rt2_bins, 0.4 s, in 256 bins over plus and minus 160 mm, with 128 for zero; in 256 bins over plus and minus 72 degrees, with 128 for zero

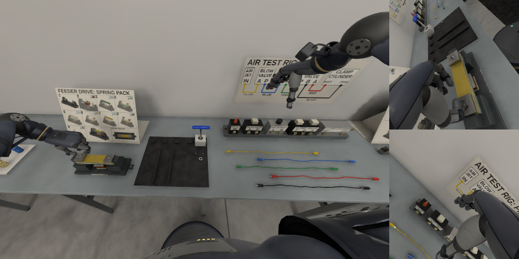R 468 -380 357, 0 0 -100, 100 0 0, 96, tips 15 -12 123, 21 106 124, 4 106 125, -13 107 122, -28 104 102. L 518 432 110, 0 0 -100, 7 100 0, 15, tips 17 -26 107, 17 -68 108, 6 -43 74, -10 -41 66, -21 -39 60. Base. Camera 128 -13 621, 65 -12 -75, -18 -98 0

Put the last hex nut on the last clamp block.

0 128 128 128 128 128 128 0 128 128 128 128 128 128 128 128 128 128 128 128 128 128 128 118 57 126 128 128 150 215 128 128 128 128 128 128 128 128 128 128 128 128 128 128 128 128 128 128
